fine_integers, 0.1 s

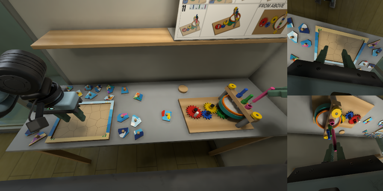R 412 -451 975, 61 35 -71, -51 86 -1, 11. L 393 238 892, 0 0 -100, 0 100 0, 45. Base. Head -3 52. Camera 211 -4 1237, 62 -3 -78, -5 -100 0
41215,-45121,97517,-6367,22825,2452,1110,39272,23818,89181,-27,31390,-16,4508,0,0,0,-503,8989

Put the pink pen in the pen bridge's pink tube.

41243,-45015,97240,-6408,23098,2467,9,39271,23813,89182,-25,31390,-16,4508,-8,5,1,-522,8991
